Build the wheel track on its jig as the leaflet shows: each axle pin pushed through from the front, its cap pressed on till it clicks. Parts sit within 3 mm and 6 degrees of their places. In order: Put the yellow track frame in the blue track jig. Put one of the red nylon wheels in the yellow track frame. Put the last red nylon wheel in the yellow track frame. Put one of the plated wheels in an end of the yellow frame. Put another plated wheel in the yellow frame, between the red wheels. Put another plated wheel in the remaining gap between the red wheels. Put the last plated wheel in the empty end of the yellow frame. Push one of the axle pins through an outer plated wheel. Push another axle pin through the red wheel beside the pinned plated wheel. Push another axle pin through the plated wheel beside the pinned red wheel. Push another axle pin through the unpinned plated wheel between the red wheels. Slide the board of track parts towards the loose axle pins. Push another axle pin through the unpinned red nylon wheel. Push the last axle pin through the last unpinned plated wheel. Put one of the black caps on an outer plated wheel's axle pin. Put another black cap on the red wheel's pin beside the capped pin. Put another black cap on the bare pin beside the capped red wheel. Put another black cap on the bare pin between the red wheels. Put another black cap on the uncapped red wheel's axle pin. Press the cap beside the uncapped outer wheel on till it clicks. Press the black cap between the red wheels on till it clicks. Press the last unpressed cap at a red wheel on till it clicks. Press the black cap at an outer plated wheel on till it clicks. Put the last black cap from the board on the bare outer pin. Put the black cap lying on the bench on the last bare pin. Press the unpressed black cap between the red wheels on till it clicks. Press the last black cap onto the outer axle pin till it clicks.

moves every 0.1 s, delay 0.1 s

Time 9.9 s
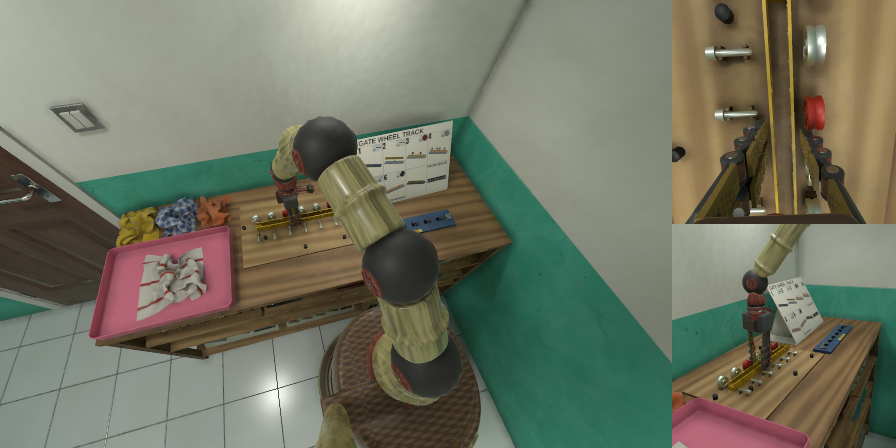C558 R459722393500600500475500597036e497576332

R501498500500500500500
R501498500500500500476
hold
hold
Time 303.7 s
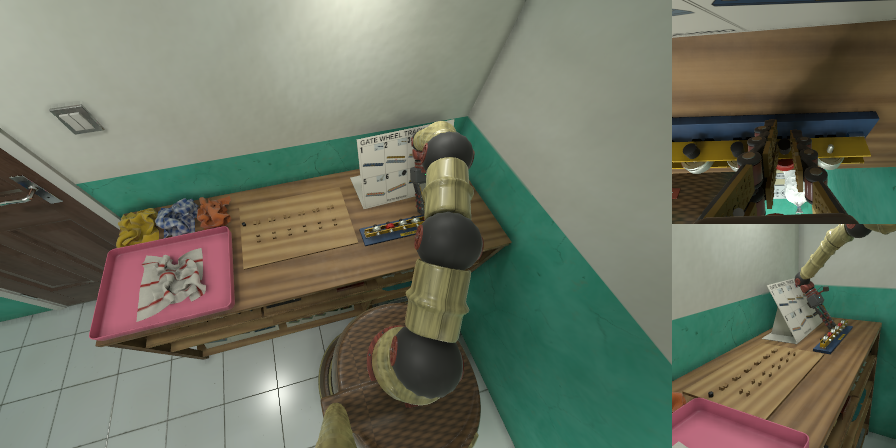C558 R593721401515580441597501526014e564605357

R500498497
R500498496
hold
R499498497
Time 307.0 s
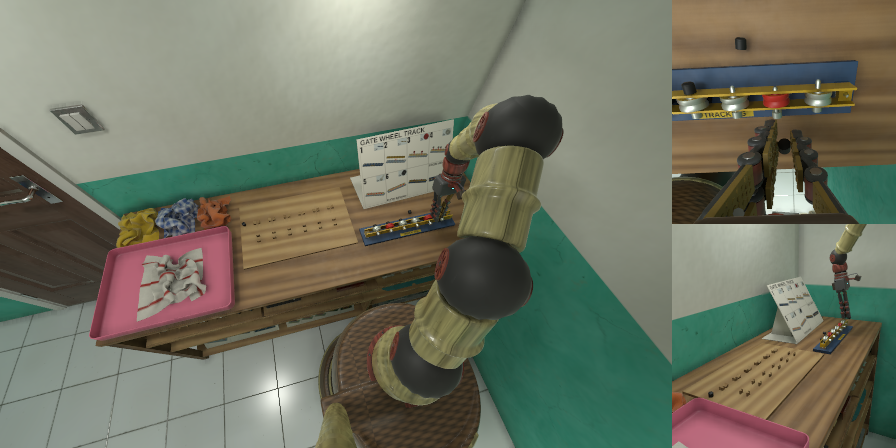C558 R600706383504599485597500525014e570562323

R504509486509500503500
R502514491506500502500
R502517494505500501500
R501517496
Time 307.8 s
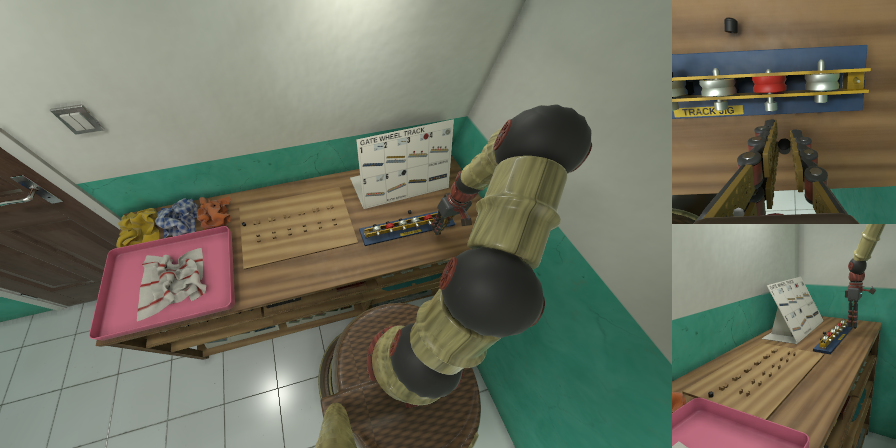C558 R602718377500600500597500525014e574565322

R499504500
R499501499
hold
hold
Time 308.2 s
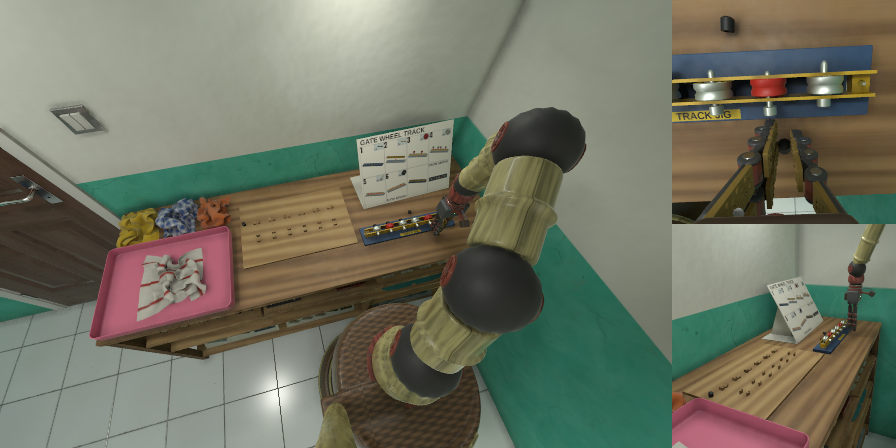C558 R602720378500600500597500525014e575566323

R499498500
R499499502
R499499503
R498498503
R498497503
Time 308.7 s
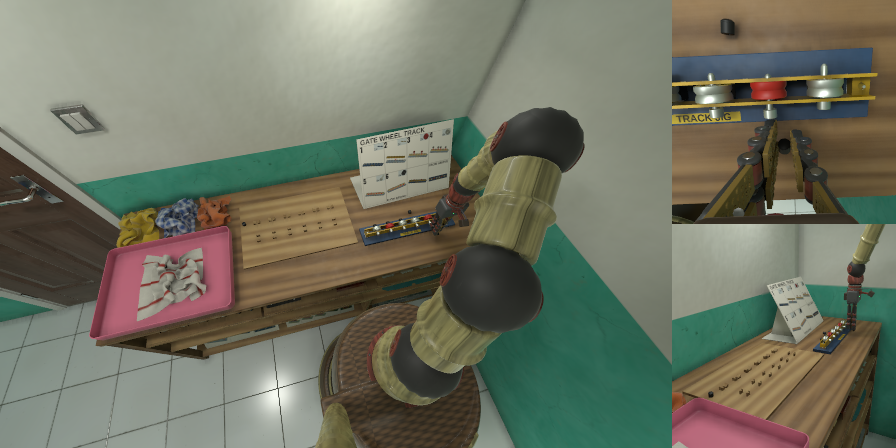C558 R602721379500600500597500525014e574566323

R499498502
R499498502
hold
R499497501
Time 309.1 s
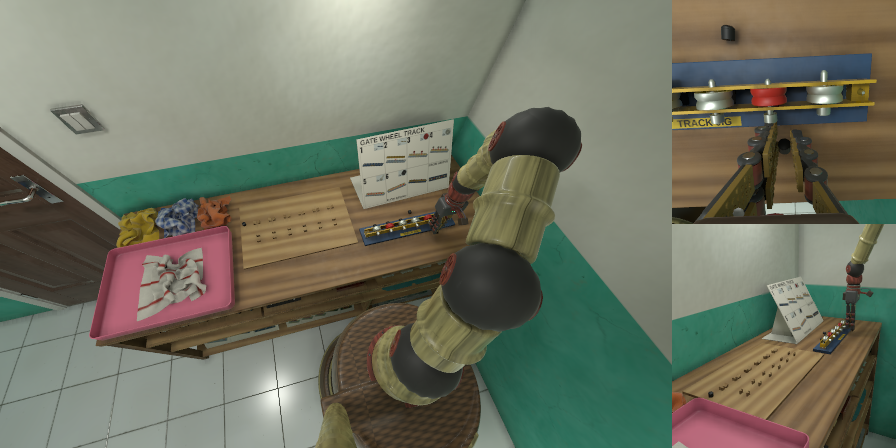C558 R601720381500600500597500525014e574567324

R498498501
R498498502
hold
R499498501
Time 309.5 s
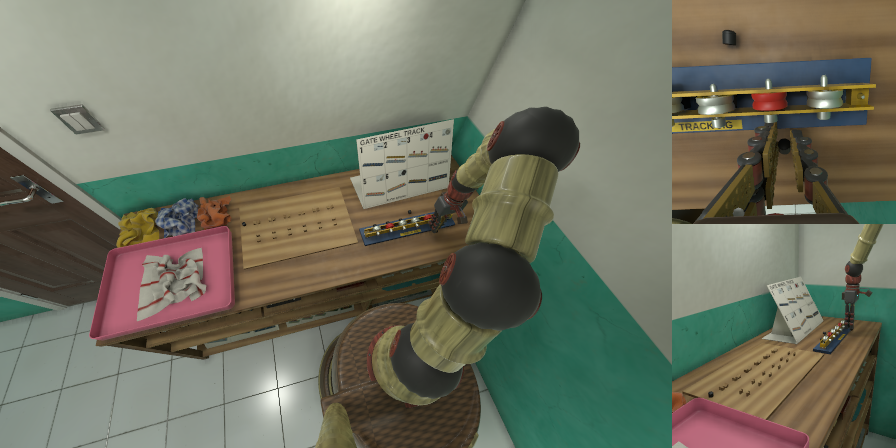C558 R601720381500600500597500525014e574567324

hold
hold
R500498496
R500499493
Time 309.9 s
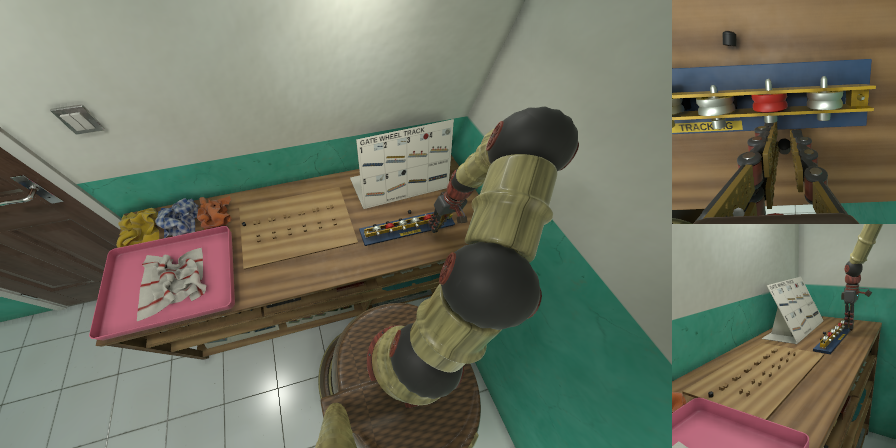C558 R601720382500600500597500525014e574567324

R497499491
R492498491
R486498492
R481498492
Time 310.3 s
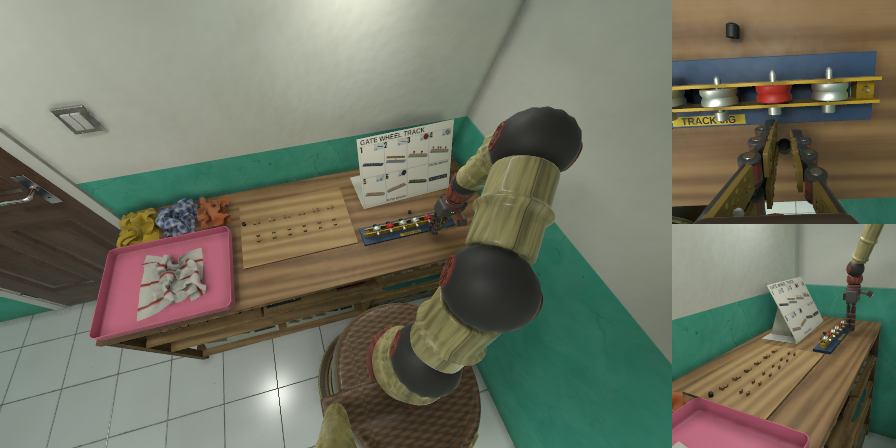C558 R599720378500600500597500525014e572565323

R479498493
R480498493
R484499496500500501500
R489498498
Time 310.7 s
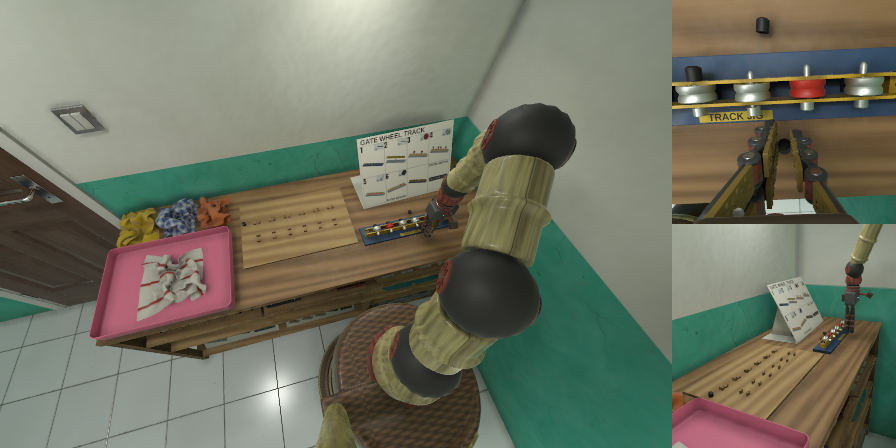C558 R591720376500600500597500525014e569563322

R493499500
R496498502
R498498502
R499498501
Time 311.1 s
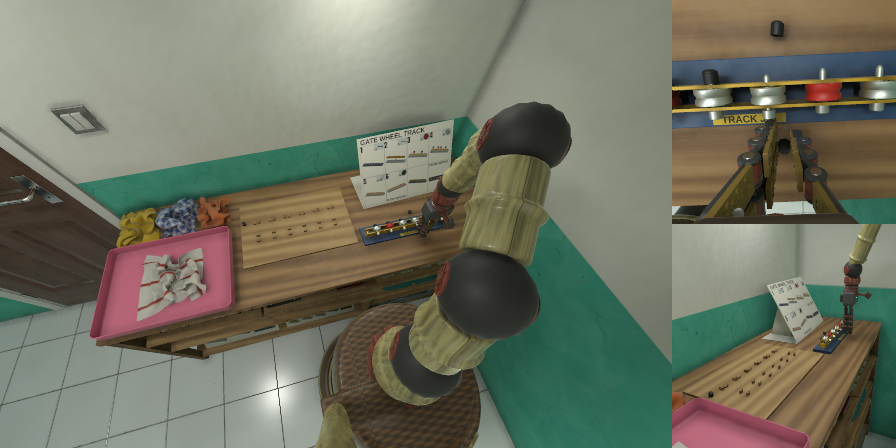C558 R588720377499600500597501525014e568564322

R499498501
R499498502
R499498501
R499498501
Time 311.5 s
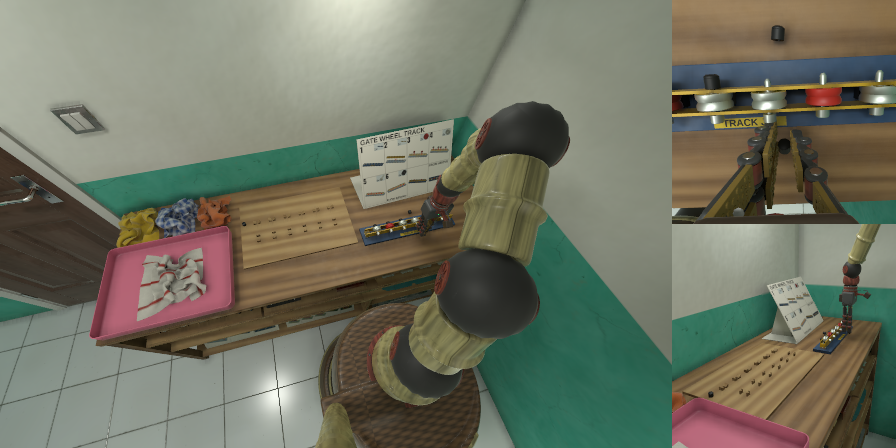C558 R588720378499600500597501525014e567564323

R499498501
R499498501
hold
hold
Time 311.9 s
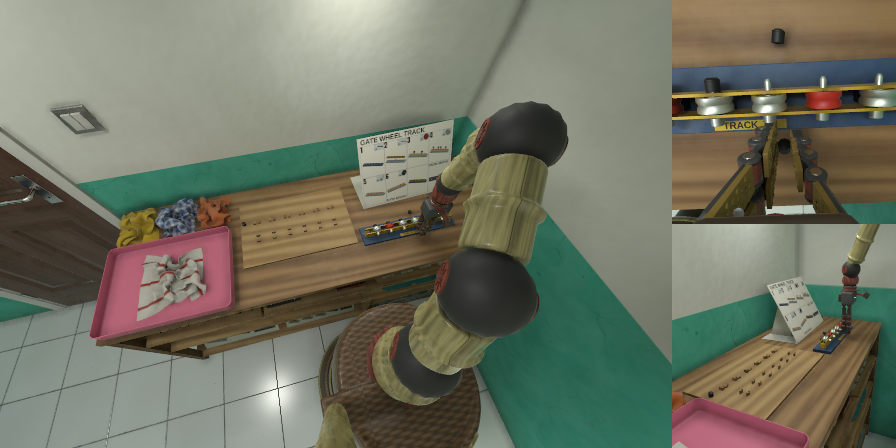C558 R588720378499600500597501525014e567564323

R500498498
R500496495
R501493493
R502488493
R502482494499500500500
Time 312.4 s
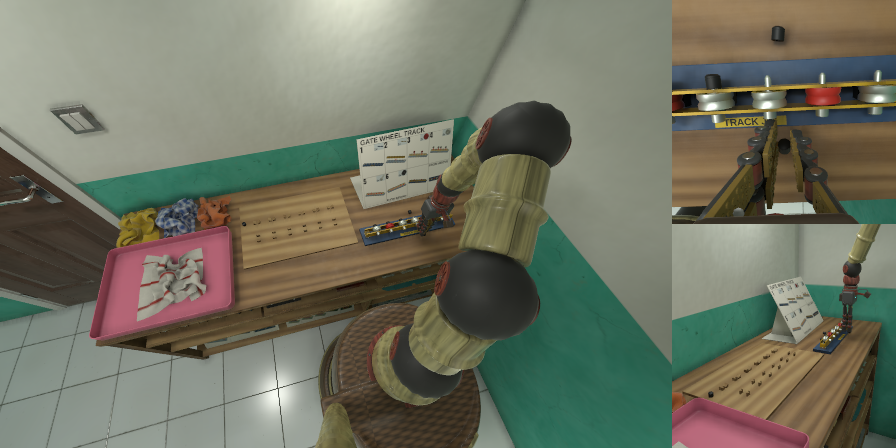C558 R588719377499600500597501525014e567562321

R502476498498500499500
R503473504494500498500
R504474509490500498500
R504482516488500497500
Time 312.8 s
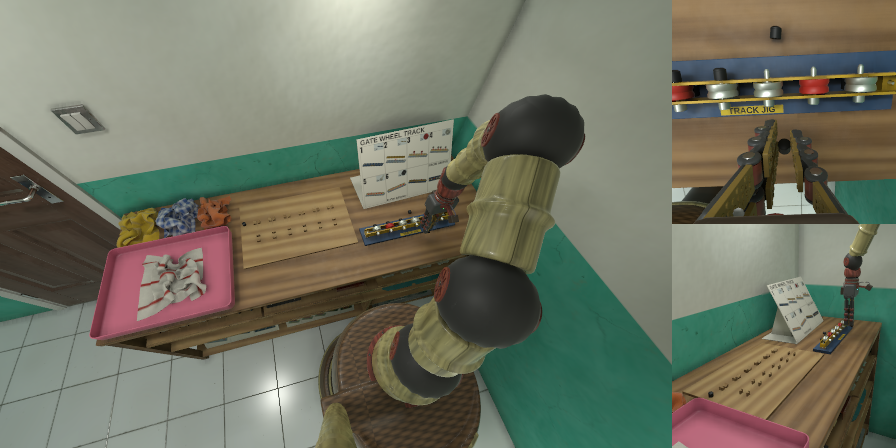C558 R590709378501600495597500525014e566558320

R502492521487500497500
R501498523486500496500
R501499523486500496500
R501499523487500496500
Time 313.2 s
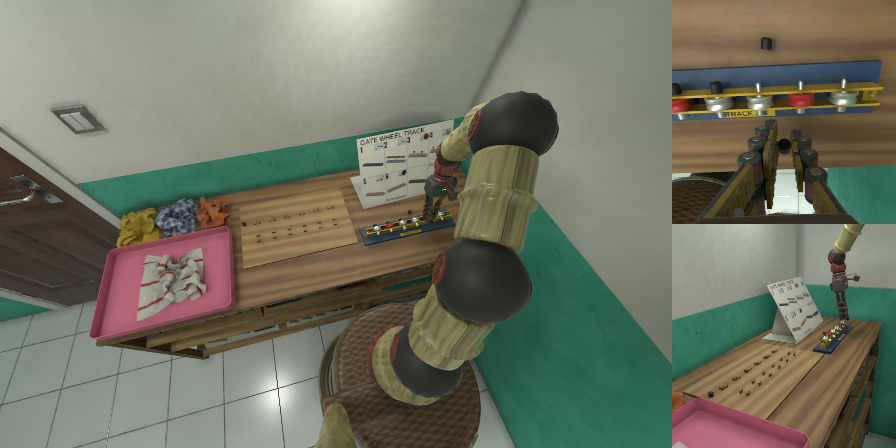C558 R591706386506597475597501525014e565567333

R501498524487500496500
R501499523487500496500
R500502523487500497500
R499508520488499497500
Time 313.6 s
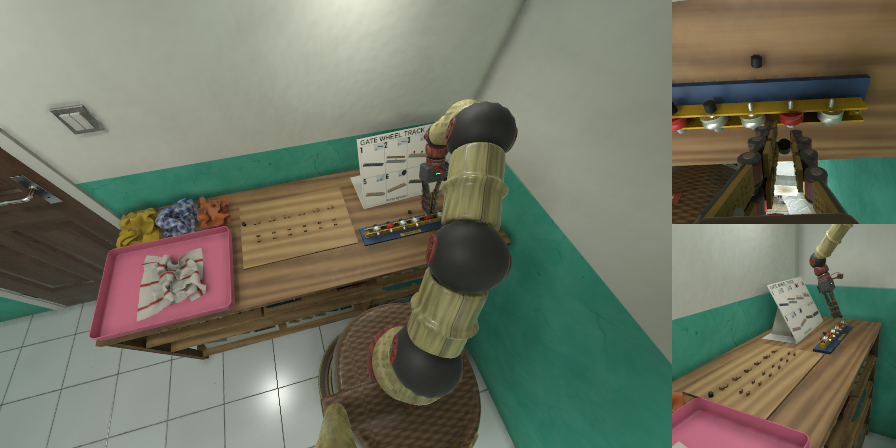C558 R592705397510589456597501524014e564583347

R499513516490499497500
R498517511492499497500
R498519508494499498500
R499518503496499499500
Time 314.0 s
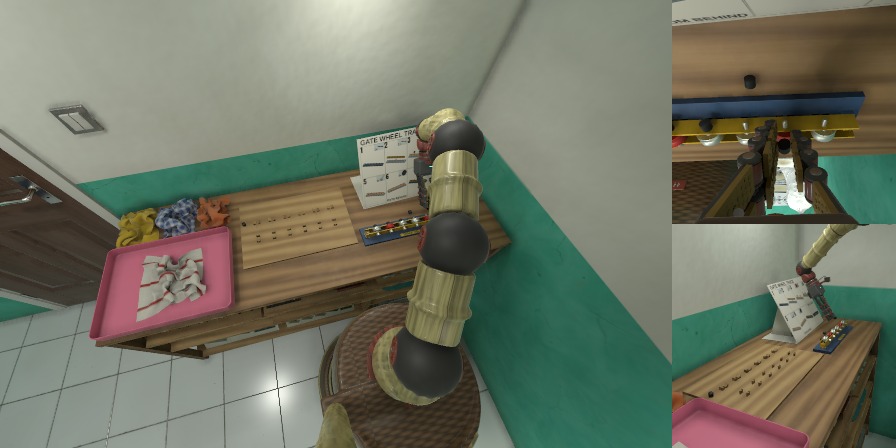C558 R592712403514581443597501525014e563600356

R500515500
R500512498
R500509497
R499506498
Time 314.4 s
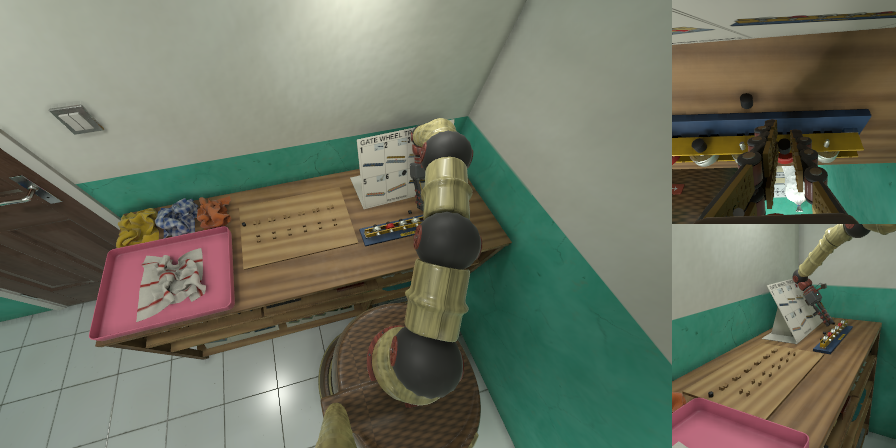C558 R592719404515580441597501526014e564605358

R499502499
R499500499
hold
R500498498
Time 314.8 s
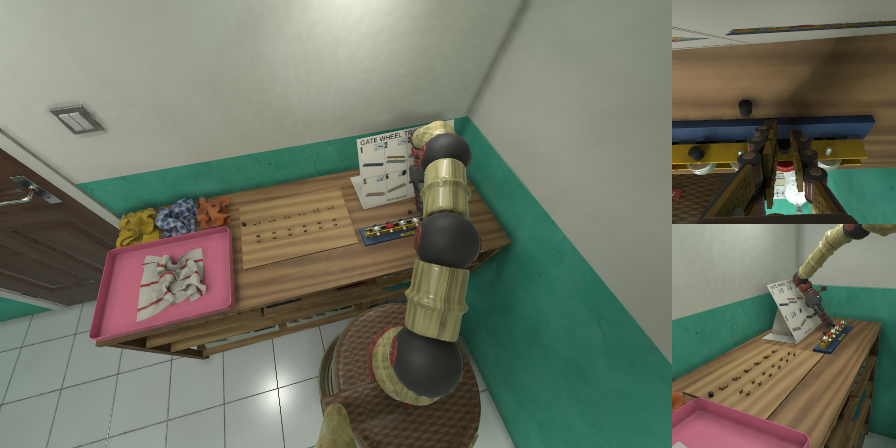C558 R592720404515580441597501526014e564606358

hold
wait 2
R499498497
hold
R500498496
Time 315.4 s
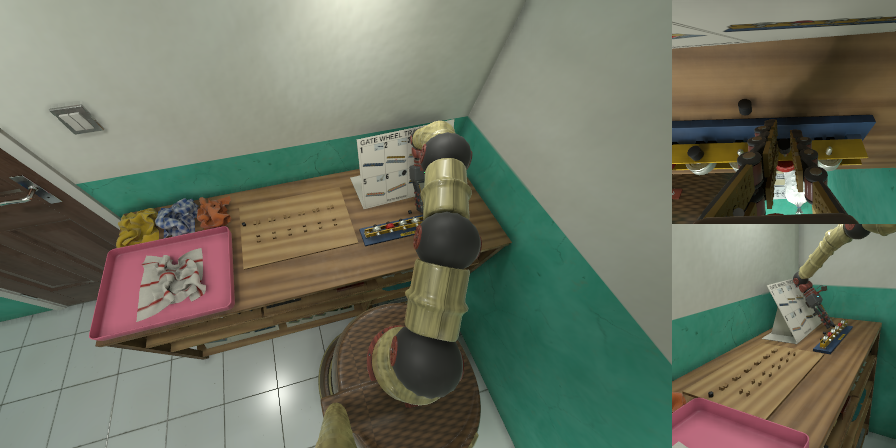C558 R592720404515580442597501526014e564606358

R500499496
R500499497
hold
hold
R500498498
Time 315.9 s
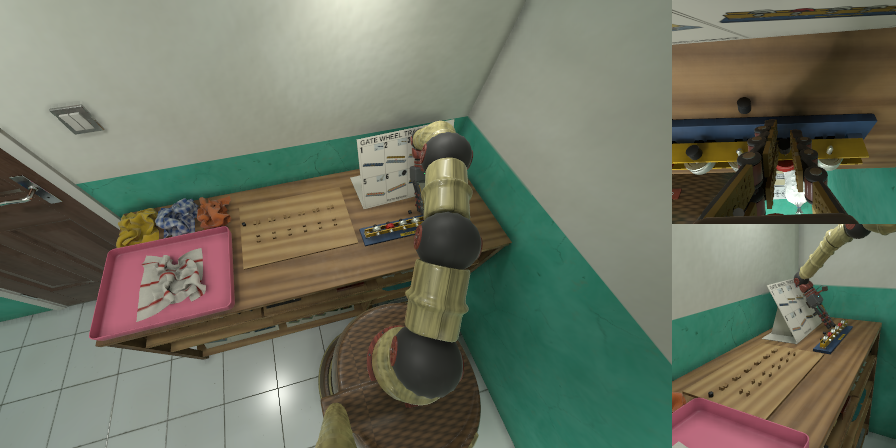C558 R592720403515580441597501526014e564605358

R500498497
R500498497
R500498497
R500498497
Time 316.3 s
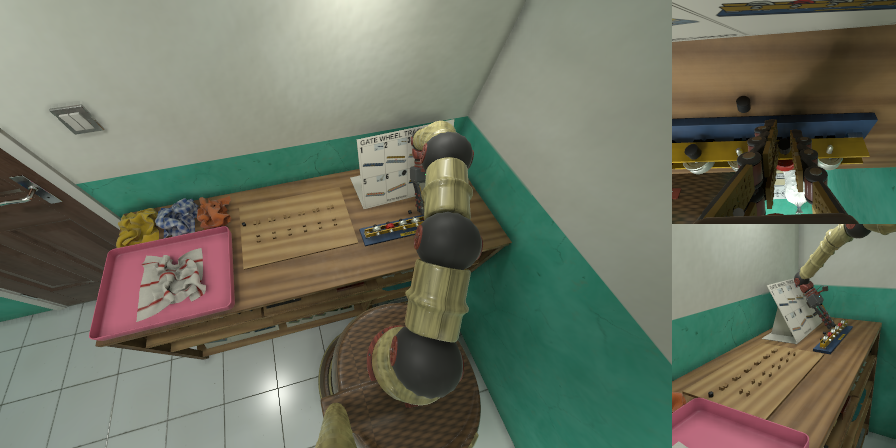C558 R593720402515580441597501526014e564605358

hold
R499498498
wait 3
R500497498
R500497497
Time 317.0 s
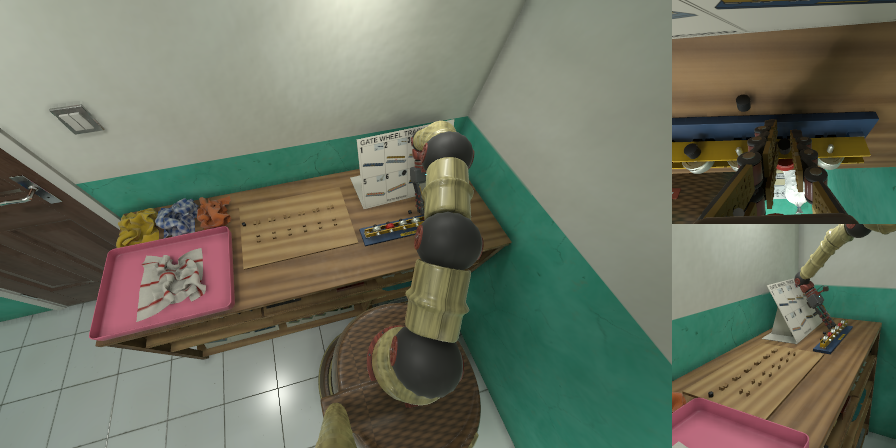C558 R592721402515580441597501526014e564604358

R500498497
R500498497
R500498497
R500498496
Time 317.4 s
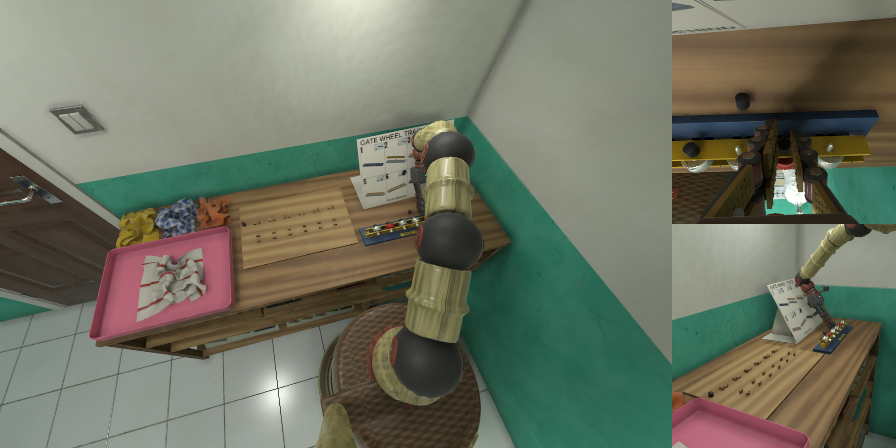C558 R593720401515580441597501526014e564604357

hold
R500498497
hold
hold
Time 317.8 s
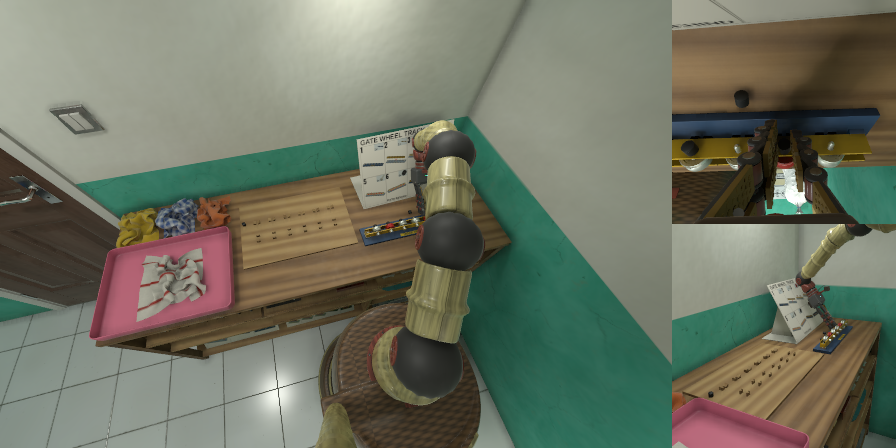C558 R593720400515580442597501526014e564603357

R499498498500500499514
R499498498500500499511
hold
hold
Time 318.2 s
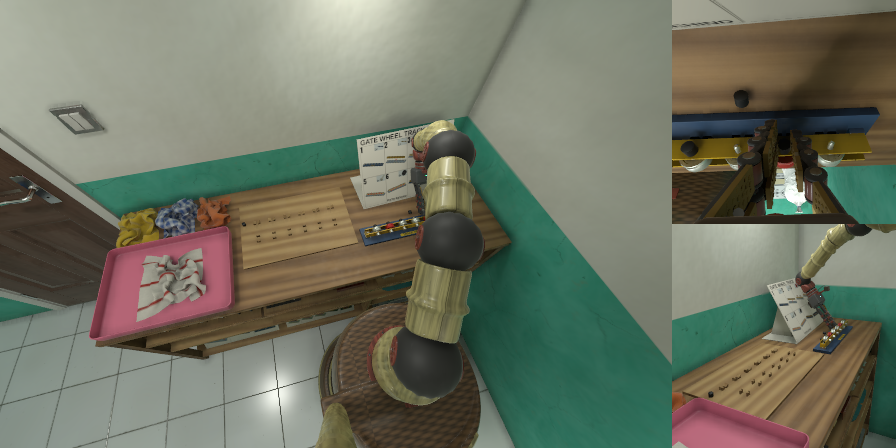C558 R593720400515580441597500526014e564603357

hold
hold
hold
hold
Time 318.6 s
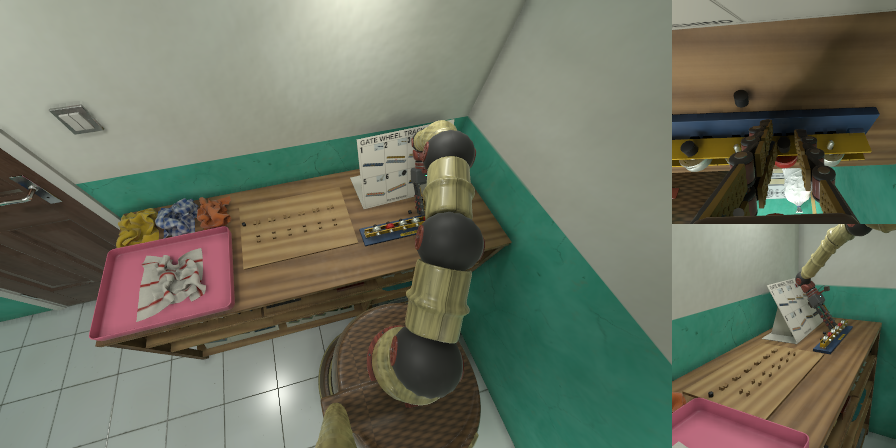C558 R593720400515580441597501526024e564603357

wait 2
R499497500
R499495502
R497492504501500501500
R496490505503500501500
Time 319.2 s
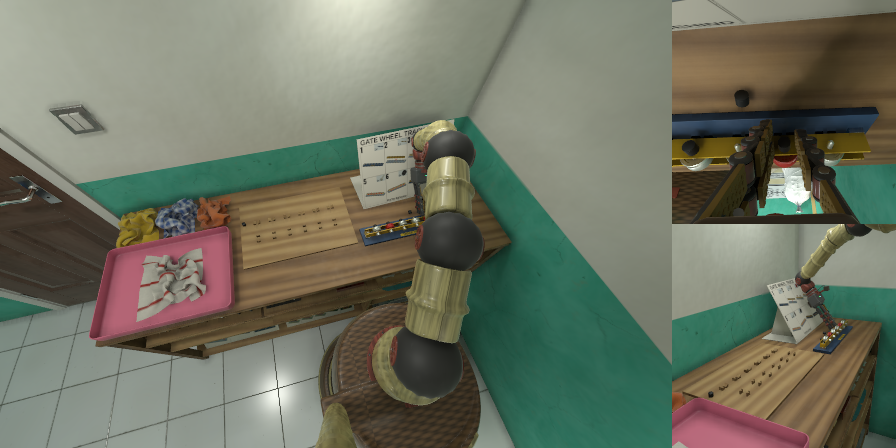C558 R593719401515580441597501526025e564603357

R494491505506502501500
R492493504509503502500
R491494505512504503500
R489495505513504503500
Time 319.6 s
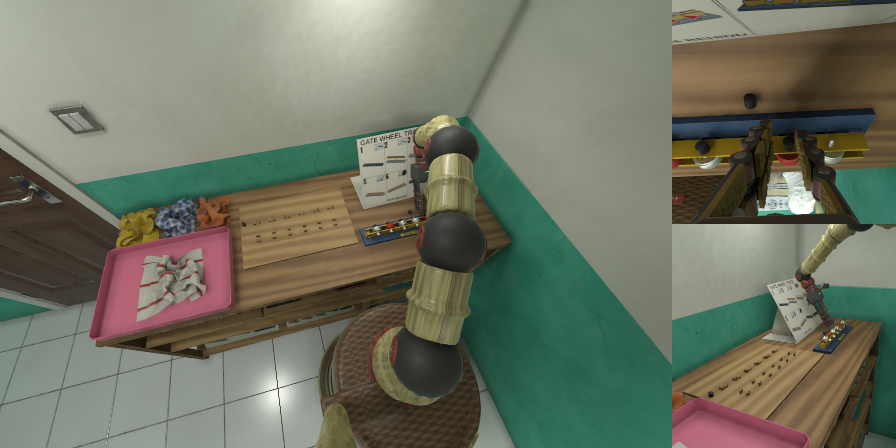C558 R590717404511586450597501523025e564595353

R488497505514505503500
R487500503514505502500
R487502503513505502500
R487502502513505502500
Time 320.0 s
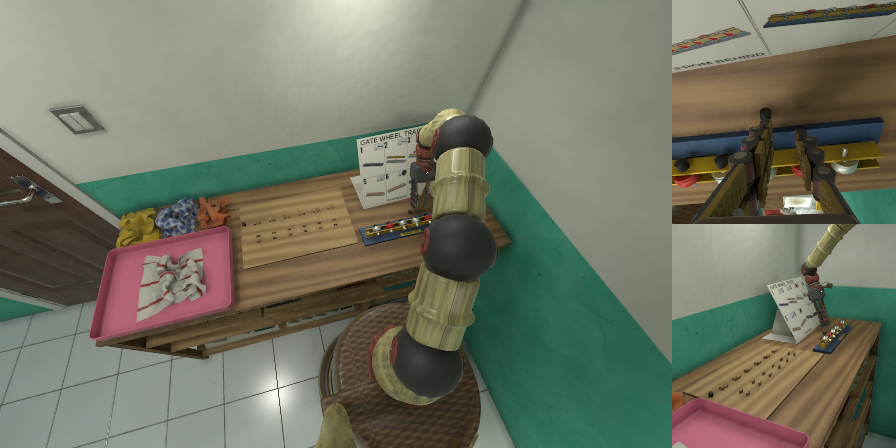C558 R585717406505594467599500516025e563585348

R490503502511504502500
R492504501508503502500
R495508500505502501500
R497509500503501501500
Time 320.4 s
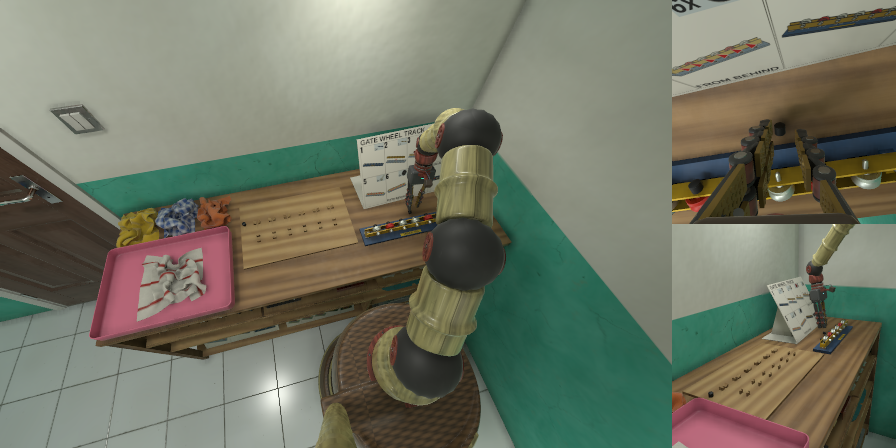C558 R581720408502598481599500510025e563582345

R498509499
R499508499
R499505499
R499503499
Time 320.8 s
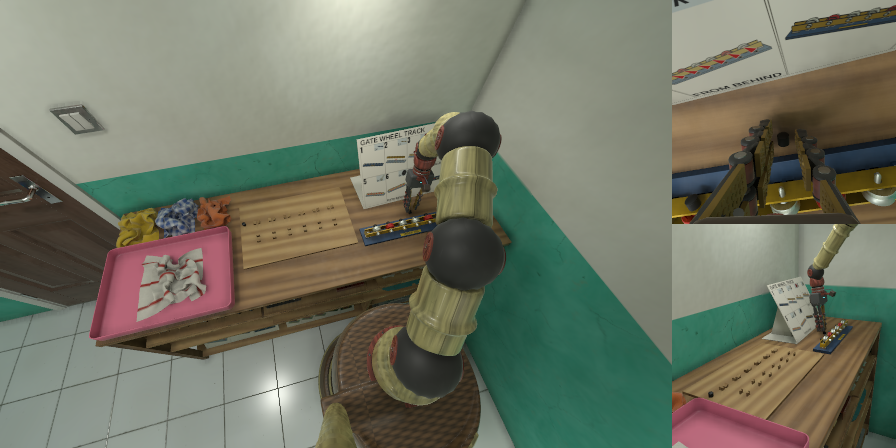C558 R581724408501598482600501510025e563584345

hold
hold
hold
hold
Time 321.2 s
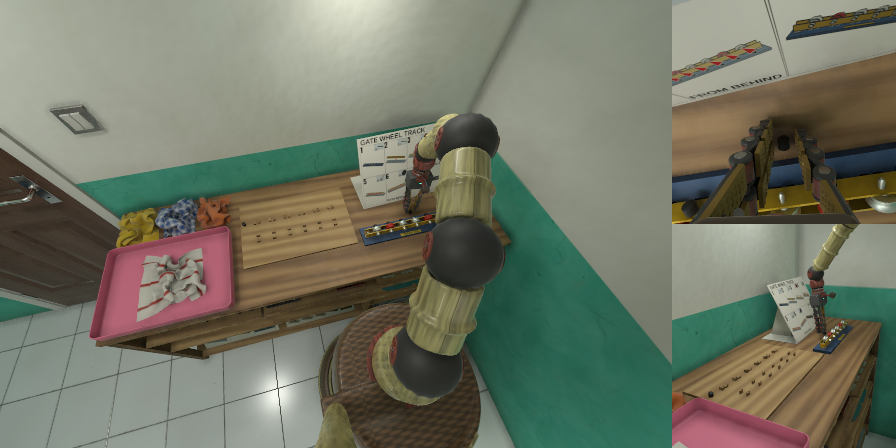C558 R581725408501598482600501510025e563584346

R499500500
R499502500
R499502500
R499501499
hold
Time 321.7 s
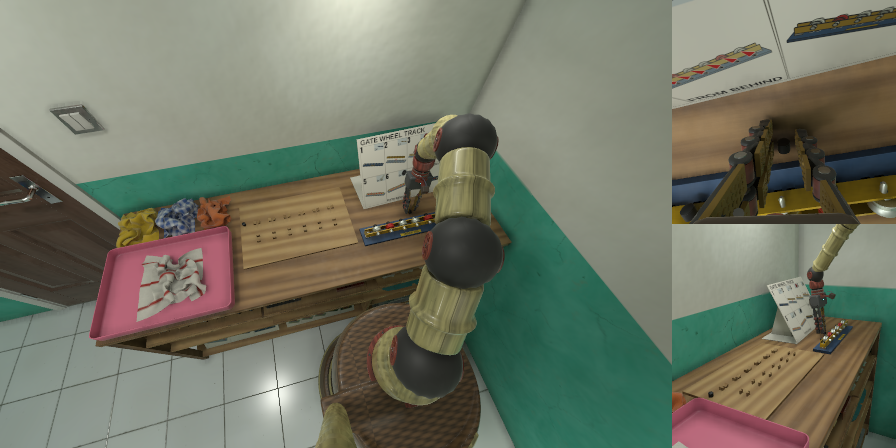C558 R581727409501598482600501510025e563585346

R499499498
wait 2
R500499499500500500495
hold
R499499499
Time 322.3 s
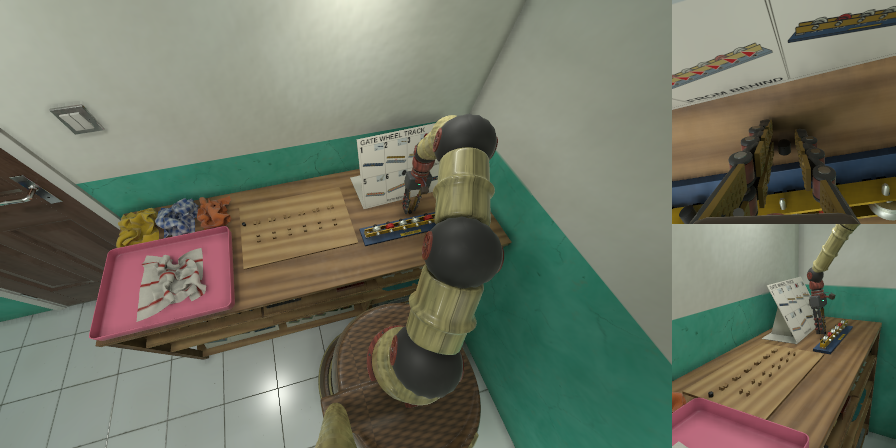C558 R581727408501598482599501510025e563586346

R499499499501500499505
hold
R500498499500500500500
hold
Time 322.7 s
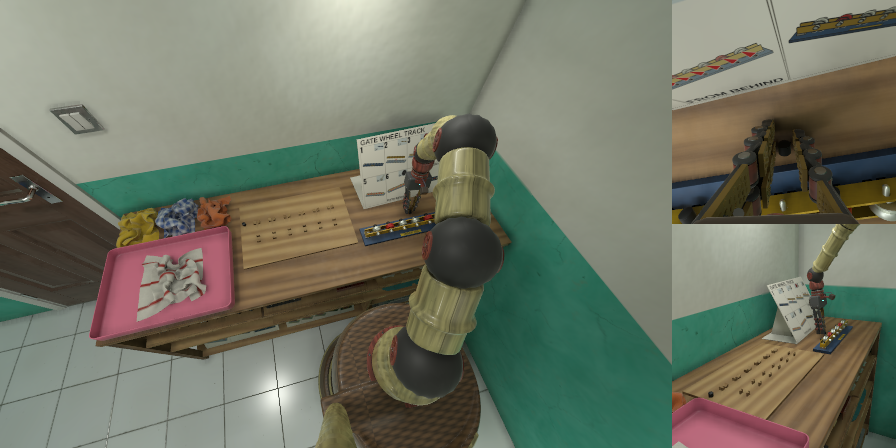C558 R580727409501599483600501510020e563586346

R500498499500500500491
hold
hold
hold
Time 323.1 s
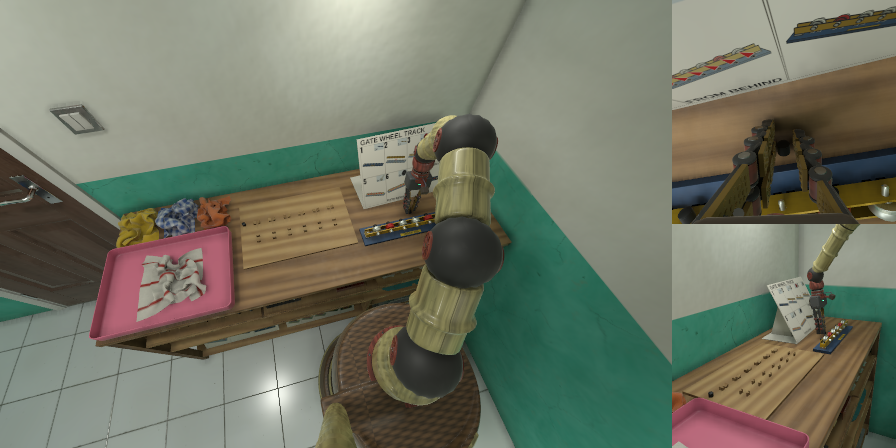C558 R581727408501598483600501510019e563586346

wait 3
R499498499500500500496
R499498499500500500505
hold
hold
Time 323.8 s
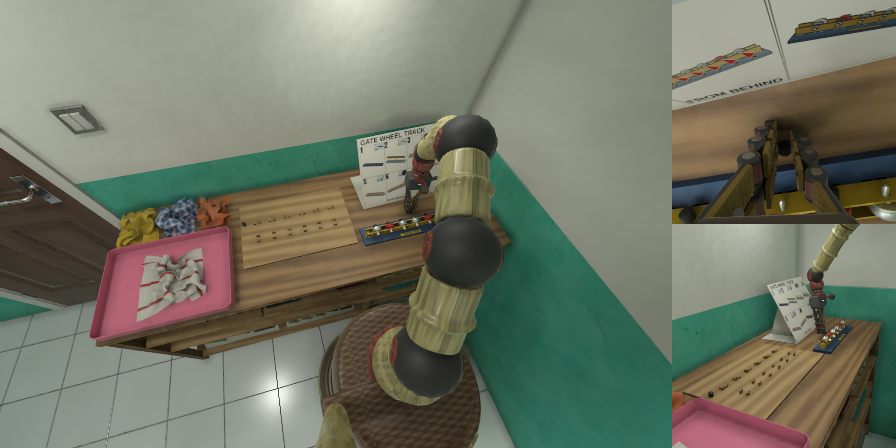C558 R580727409501598482599501510014e563586346

hold
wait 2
R499497499
R499495499
R499491498
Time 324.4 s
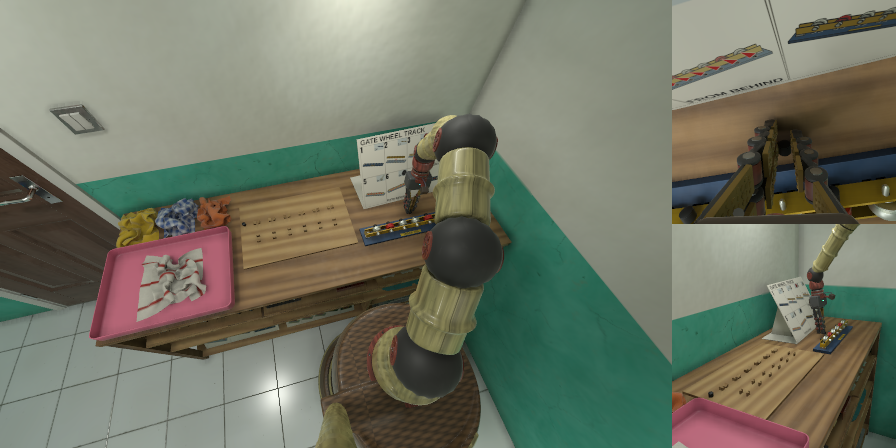C558 R580727409501598482599501510014e563585346

R499489498
R499488495500497500500
R498488491500495500500
R496489488500493500500
